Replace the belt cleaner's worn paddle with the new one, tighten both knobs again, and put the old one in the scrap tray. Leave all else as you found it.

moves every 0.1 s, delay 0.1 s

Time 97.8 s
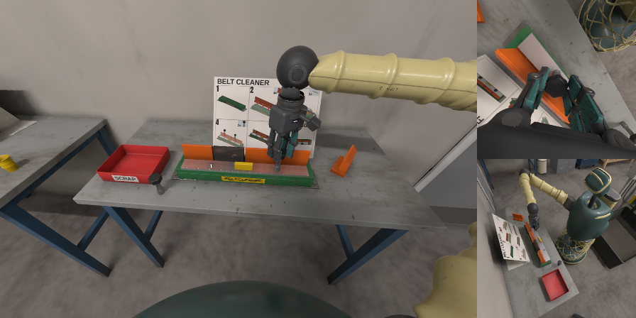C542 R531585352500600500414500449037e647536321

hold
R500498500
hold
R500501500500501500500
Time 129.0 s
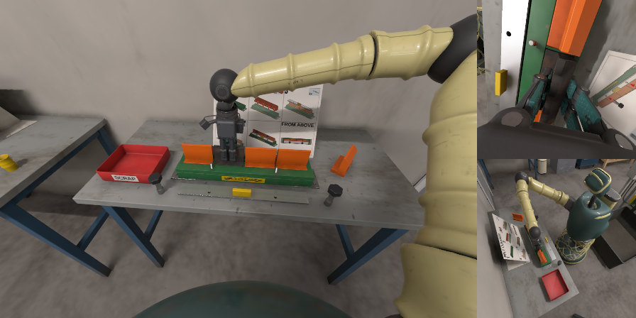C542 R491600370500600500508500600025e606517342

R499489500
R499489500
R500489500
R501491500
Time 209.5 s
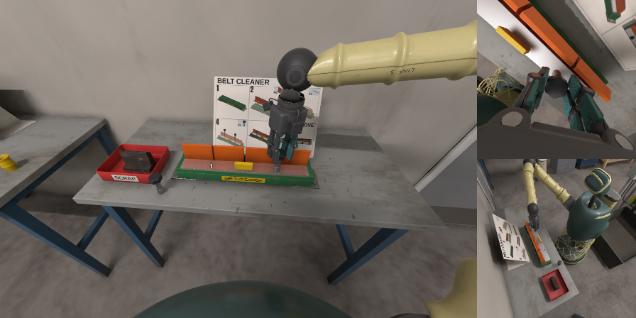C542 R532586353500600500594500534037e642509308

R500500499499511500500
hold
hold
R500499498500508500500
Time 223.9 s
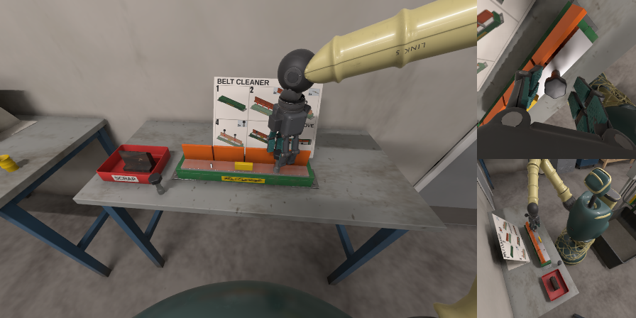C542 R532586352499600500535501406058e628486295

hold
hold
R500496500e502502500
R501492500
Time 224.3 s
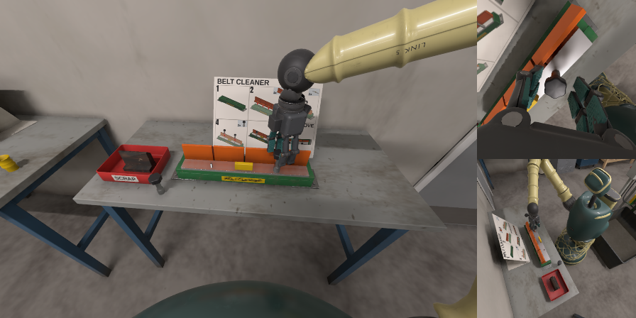C542 R532586352499600500535501406058e629486295

R501487500
R499483499e507506499
R497481500500498499500e511513504
R496483501500494500500
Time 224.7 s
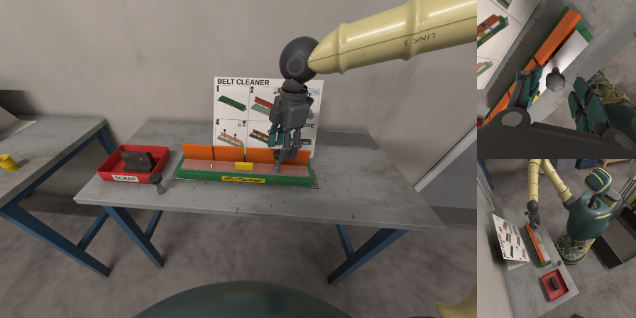C542 R532579352500600501536501407058e632488294

R490487500500484500500
R484492499500475500500
R478497499500468500500
R477499499500464500500
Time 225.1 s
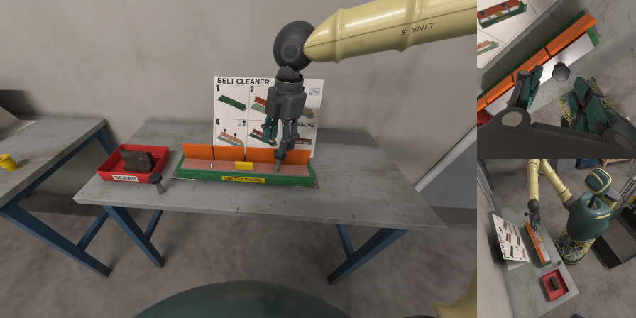C542 R528575352499600500560501420058e631489297

R476499498500462500500e491509525
R475499497500462500500
R476500498500462500500
R476500499500462500500
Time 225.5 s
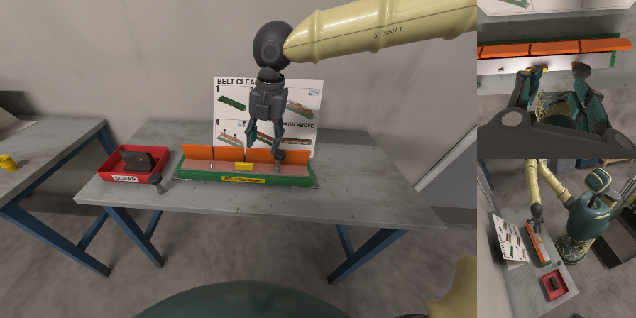C542 R517575352500600500594500465058e626492307

R476499498499462500500
R476499497499462500500e485504518
R476499496500462501500
R476498495500462501500
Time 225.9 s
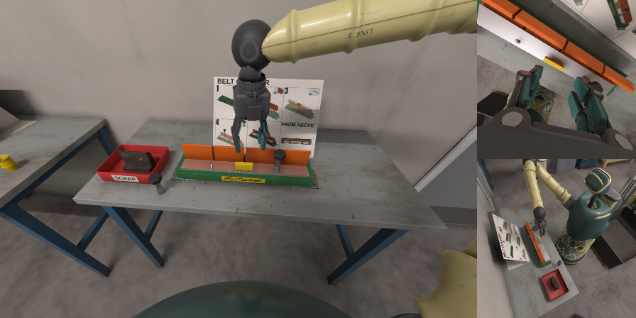C542 R507574351500600500598500522058e620495316

R476499496500461500500
R476500497500461500500
R475501497500462501500
R476501497500462501500
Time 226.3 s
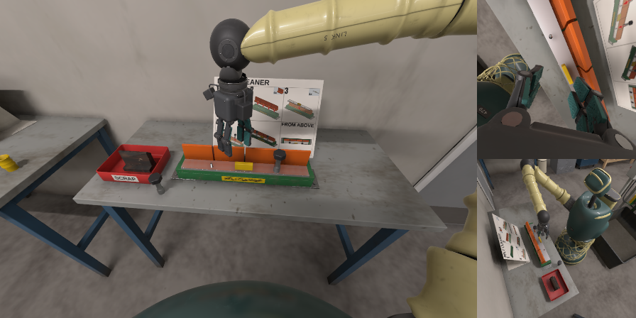C542 R496574349500600500569500572058e613498324

R476503497500462500500
R475503498500462500500
R475504498500462500500
R476505498500462500500e481518523
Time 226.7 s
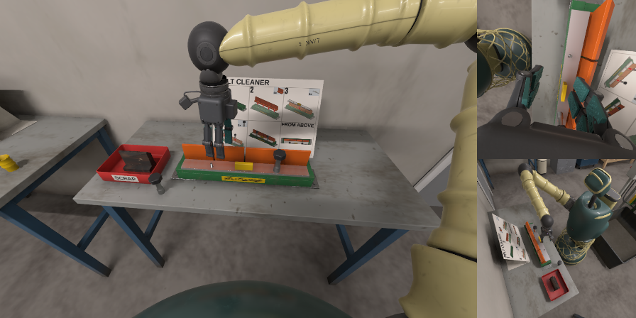C542 R485575348500600500519500598058e605503333

R476505497500462500500
R475505497499462500500
R475504496500462500500
R475504496500462501500
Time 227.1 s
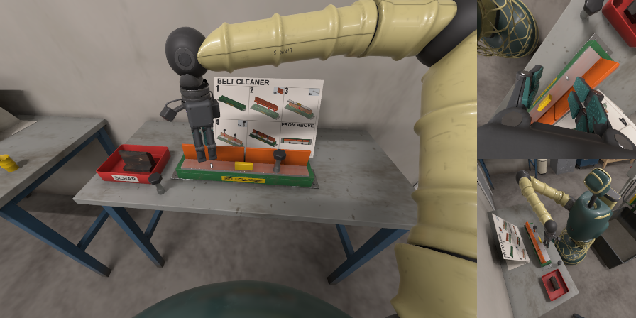C542 R474577347501600500462501593058e596510342

R475504496500462501500
R475504496500462500500
R476504496500462500500
R476504496500461500500
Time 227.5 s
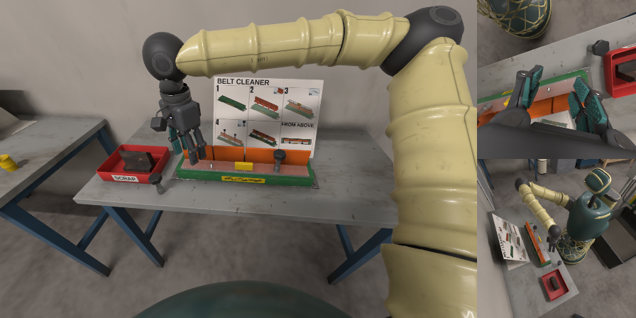C542 R463579345500600500418500557058e585516349

R476504497500461500500
R476505497500462500500
R475506497500462500500e474520514
R475506497500462500500
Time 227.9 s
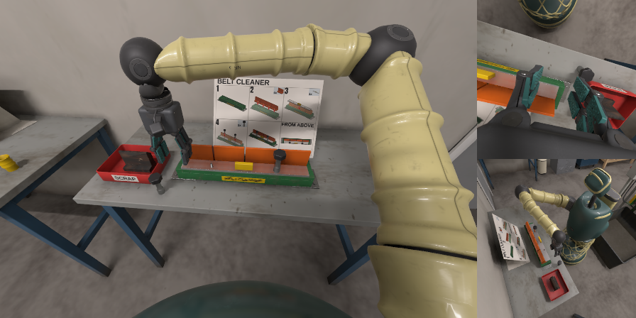C542 R453581343501600500400501502058e574523355

R474506497500462501500
R475506497500462501500
R475506498500463500500
R476508499501466500500
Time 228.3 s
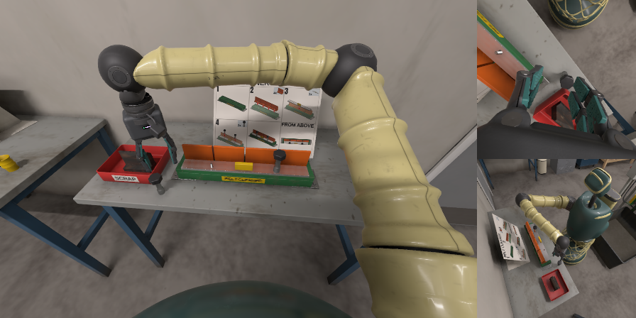C542 R442583342500600500415500447058e563531360

R480512499501472500500
R485515499500479500500
R491515500500487501500
R495512501500493501500
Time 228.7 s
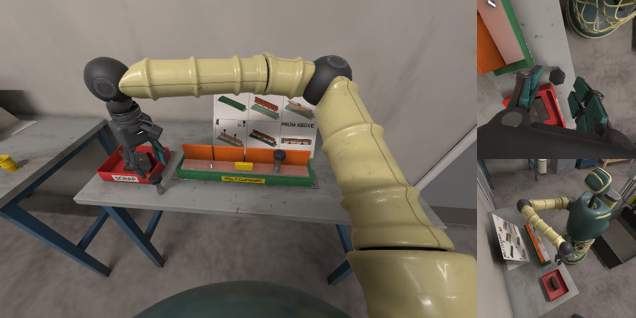C542 R435589341501600500441500419058e553538363

R499506500
hold
hold
hold
R500504500
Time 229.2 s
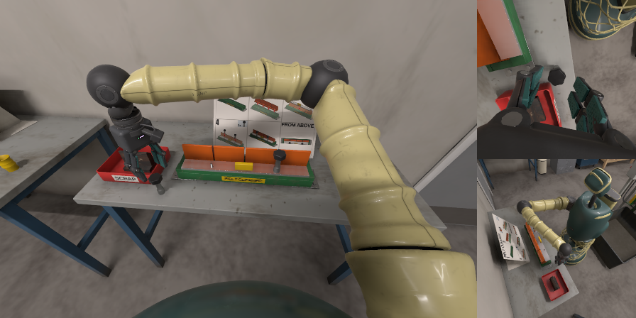C542 R434591341500600500444500417058e552540363

R500508500
R500513500
R499516499e499511503
R499518499
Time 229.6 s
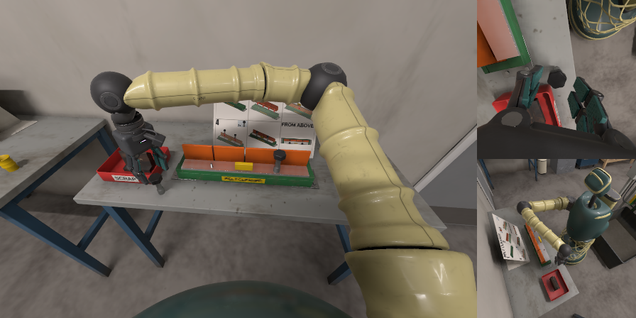C542 R434596342500600500444500417058e552542364

R499518500
R500513500
R501508499
hold
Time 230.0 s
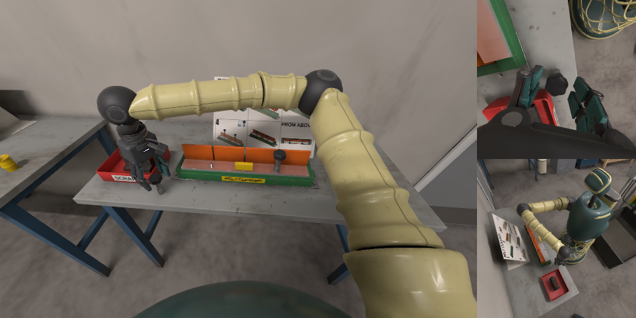C542 R434602341500600500444500417058e552546365

R500501500
hold
hold
R500499500500500500491
R500498500500500500484
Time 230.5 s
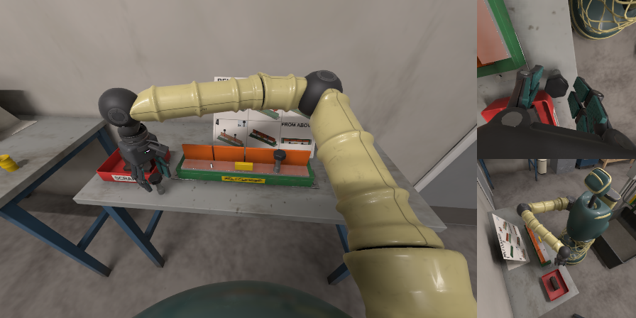C542 R434603341500600500444500417058e552546365

hold
hold
hold
R500500500500500500460
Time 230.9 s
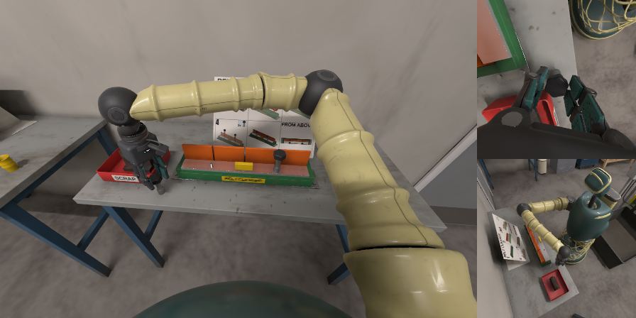C542 R434602341500600500444500417042e552546365

R500500500500500500460
R500500500500500500490
R500500500500500500490
R500500500500500500490
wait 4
R500498500
R500495499
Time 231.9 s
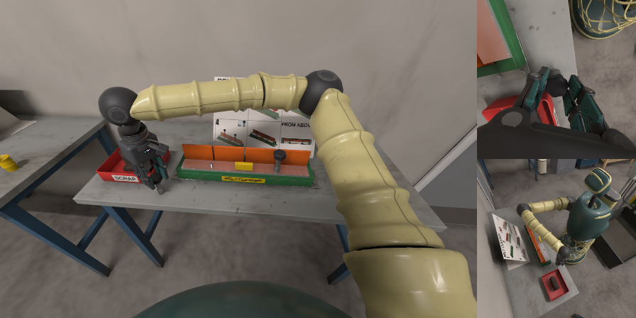C542 R434602341500600500444500417038e552546365

R500489499
R502483500
R505478501
R508475501
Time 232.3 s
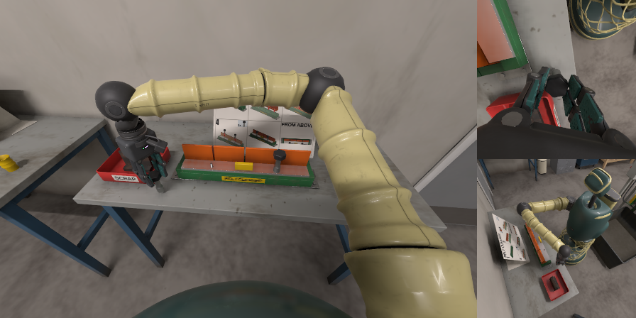C542 R435598341500600500444500417038e553544364

R511471502
R514469503
R516472504
R518477504
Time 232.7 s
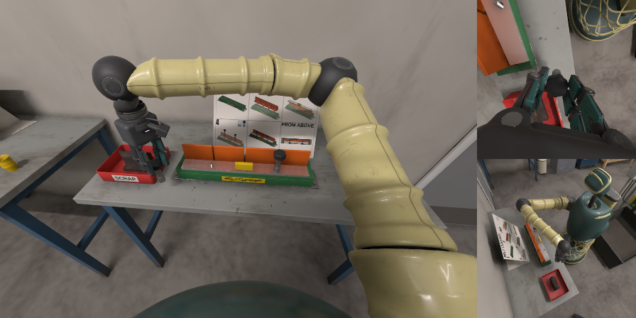C542 R439586342499600500444500417038e558538363

R523484506e522498498
R529490508
R532496511
R532498513
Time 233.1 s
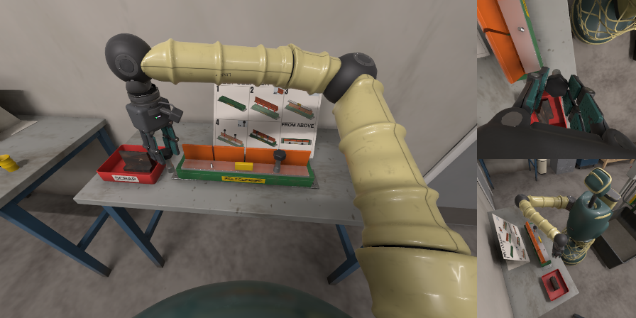C542 R451579346499600500444500417038e572537361

R531499513
R531499512
R532497512
R531496512
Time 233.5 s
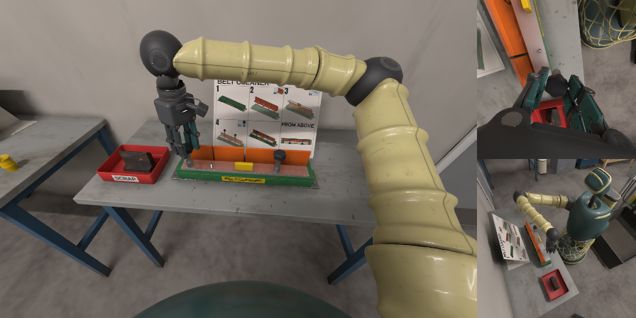C542 R465578351499600500444500417038e586538359

R528497510
R524499509e521507495
R516502506
R508504503
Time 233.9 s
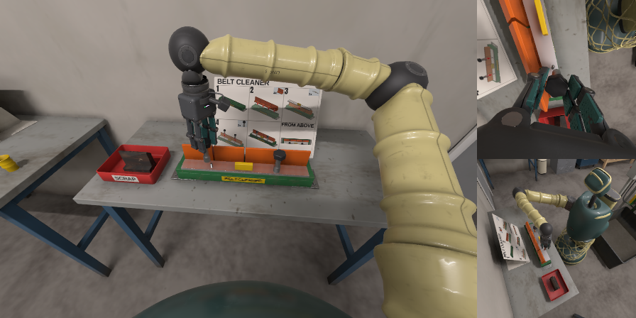C542 R475577355499600500444500417038e594540357

R502504500
hold
R499501500
hold
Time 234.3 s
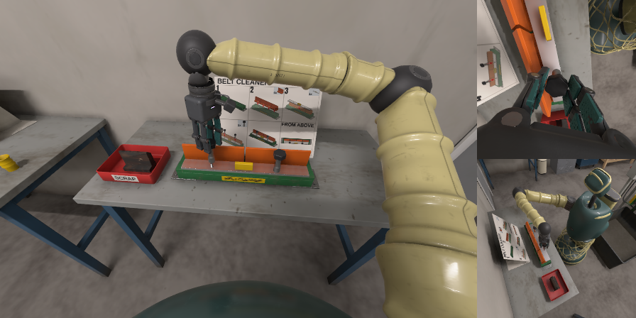C542 R478579356500600500444500417038e596541357

hold
hold
R499500500
R499501500
R498502501
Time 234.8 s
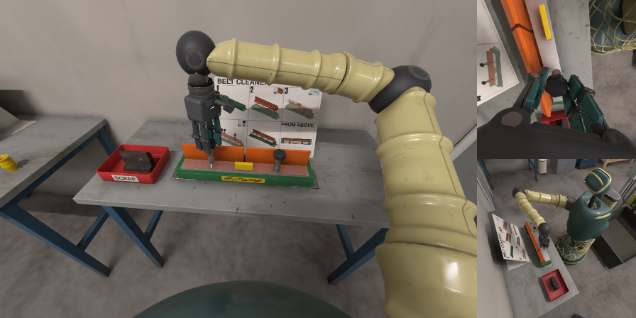C542 R477579356500600500444500417038e596541357

R498503501
R498504501
R499504500
R499504500
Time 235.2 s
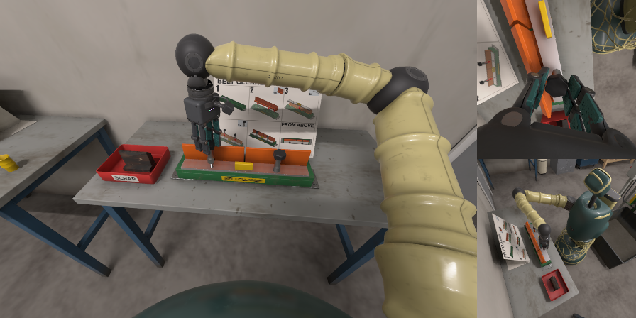C542 R476581357500600500444500417038e595542357

R500505499
R500505499
R500504499
R499505499
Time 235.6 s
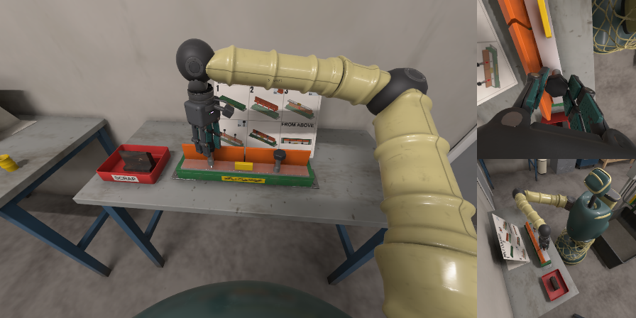C542 R476583357500600501444500417038e595543358

R499505499
R499504499
R499502499
R498500499
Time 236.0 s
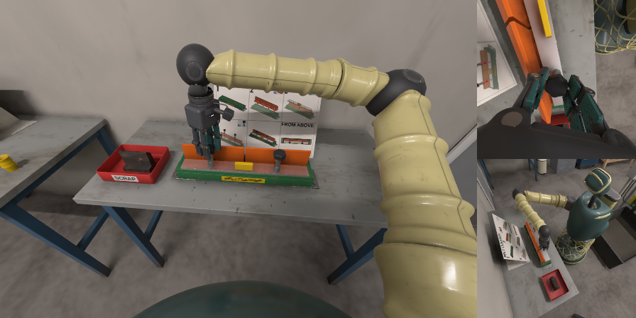C542 R476585357500600501444501417038e595544358

hold
hold
R499501498500506500500
R499501498500514500500
R500502498500529500500
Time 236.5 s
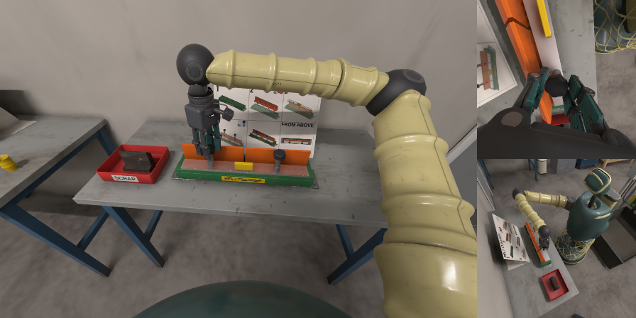C542 R476585357500600501441501419038e595543358

R500502498500544500500e502489496
R500502499500552500500
R499501499499554500500
R499501499500554500500
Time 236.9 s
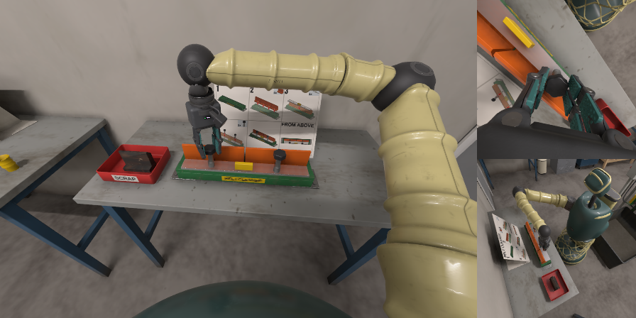C542 R476585357500600501403500474038e596536355

R499501499500554500500e501483493
R500501499500555500500
R500501499500555500500
R499501499500555500500
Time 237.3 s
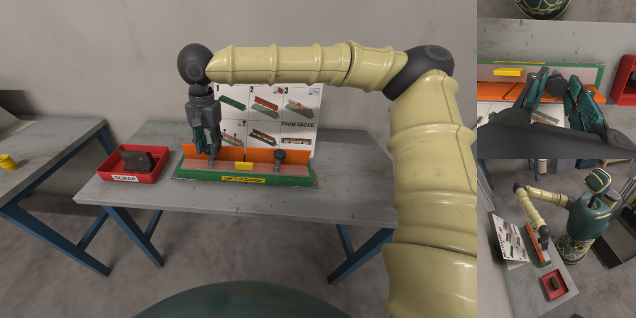C542 R476585357501600500410500543038e597530352

R499501499500555500500e499481492
R499501499500555500500
R499501499500553500500
R499501499500541500500
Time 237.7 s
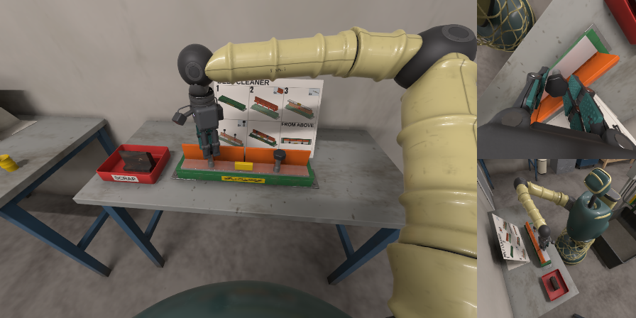C542 R476585358500600500470500595038e596521349

R499501499500529500500
R499501499500532500500e498489494
R499501499500541500500
R499501499500547500500
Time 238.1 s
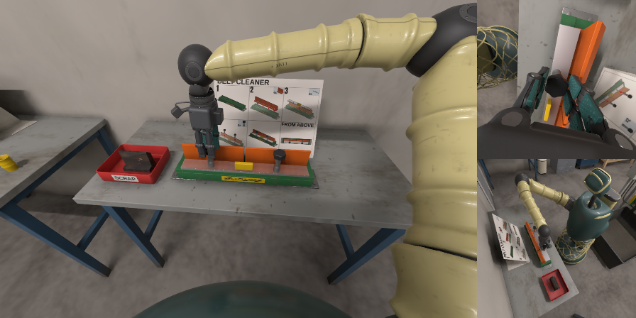C542 R477585358500600500524500597038e596515345

R500501499500549500500
R499501499500548500500
R499501499500548500500e493479488
R499501500500549500500
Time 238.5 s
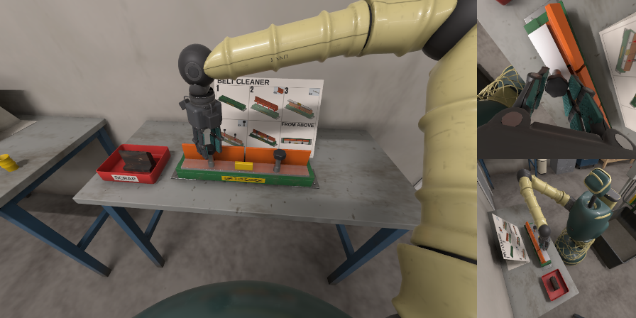C542 R477585358500600500587500550038e593503339

R499501500500549500500
R500501500500549500500
R500501500500548500500
R500501500500548500500
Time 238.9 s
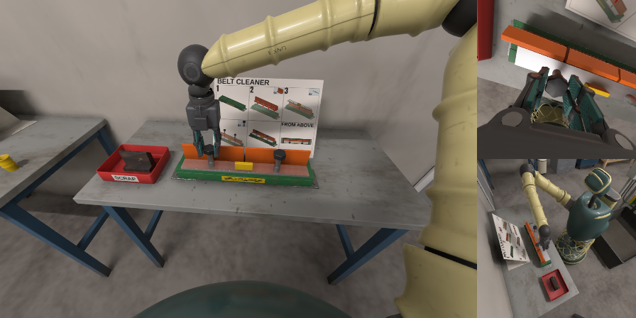C542 R477585357499600500598501479038e589492331

R500501500500548500500
R500501500500548500500e485476481
R500501500500546500500
R500501500500531499500
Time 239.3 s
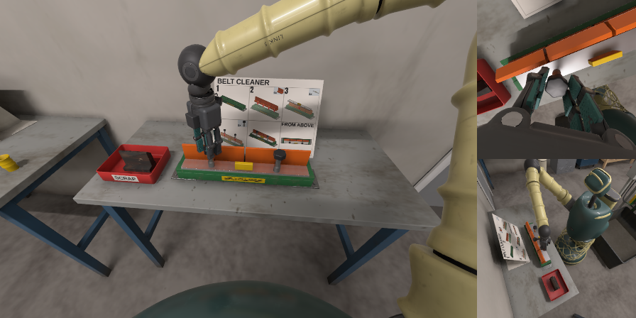C542 R477585357499600500567501425038e584485325

hold
hold
hold
R500501499500519500500
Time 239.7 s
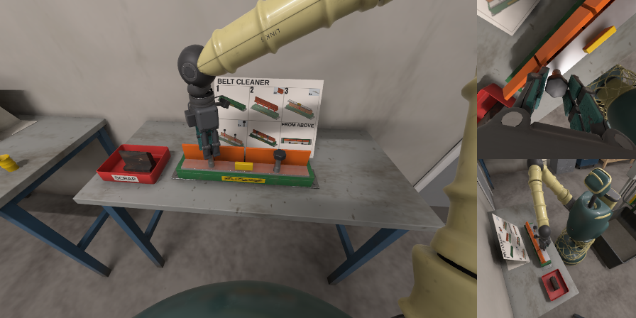C542 R477585357499600500544500410038e581480321

R500501499500538500500
R500501499500546499500
R501501499500543499500
R501501499500527499500
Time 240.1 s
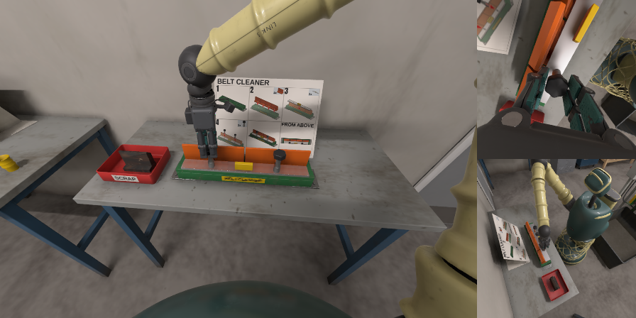C542 R477585357499600500500500400038e576474315

hold
R501501499500501499500
hold
R501502499500500499519
